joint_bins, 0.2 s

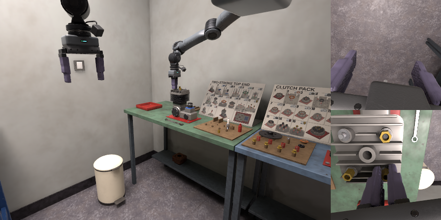R joints 61 18 -56 26 -72 -32 76, 612 -292 231, 0 0 -100, -15 99 0, 12. L joints 8 84 -22 117 -80 -11 118, 325 458 361, 0 0 -100, 0 -100 0, 94. Torso joints 699. Base. Camera -265 686 403, 68 -68 -25, -71 -70 -1

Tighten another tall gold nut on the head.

125 127 143 126 129 115 206 1 128 128 128 128 128 128 128 255 128 128 128 128
